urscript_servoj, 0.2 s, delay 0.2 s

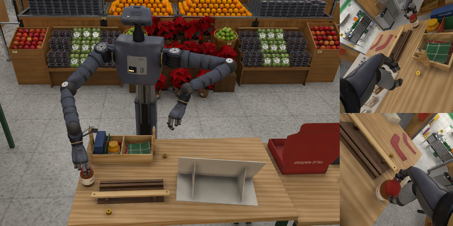R joints 64 27 -77 57 71 -42 -2, 697 -154 108, 0 -1 -100, 85 52 -1, 48, tips 15 14 125, 24 77 126, 6 77 126, -10 40 66, -21 39 59. L joints 82 87 -100 136 56 -46 36, 401 272 228, 0 0 -100, -90 43 0, 26, tips 15 -26 125, 24 -67 126, 6 -67 126, -10 -40 66, -21 -39 60. Torso joints 848. Base. Camera 1760 414 1231, -82 -10 -56, -14 99 2
servoj([1.1241, 0.4662, -1.3458, 1.0034, 1.2428, -0.7322, -0.0331]) # right
rq_move(127) # right
set_thumb([0.015, 0.014, 0.125]) # right
set_index([0.024, 0.077, 0.126]) # right
set_middle([0.006, 0.077, 0.126]) # right
set_ring([-0.010, 0.040, 0.066]) # right
set_little([-0.021, 0.039, 0.059]) # right
servoj([1.4362, 1.5142, -1.7408, 2.3809, 0.9726, -0.8075, 0.6247]) # left
rq_move(187) # left
set_thumb([0.015, -0.026, 0.125]) # left
set_index([0.024, -0.067, 0.126]) # left
set_middle([0.006, -0.067, 0.126]) # left
set_ring([-0.010, -0.040, 0.066]) # left
set_little([-0.021, -0.039, 0.060]) # left
set_torso([0.848])
set_base([0.000, 0.000, 0.0000])

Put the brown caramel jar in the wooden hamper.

servoj([1.1278, 0.4717, -1.3459, 1.0169, 1.2381, -0.7387, -0.0230]) # right
rq_move(176) # right
set_thumb([0.019, 0.058, 0.110]) # right
set_index([0.022, 0.052, 0.119]) # right
set_middle([0.005, 0.054, 0.118]) # right
set_ring([-0.010, 0.040, 0.061]) # right
set_little([-0.020, 0.040, 0.054]) # right
set_thumb([0.015, -0.027, 0.125]) # left
set_base([0.000, 0.000, 0.0002])
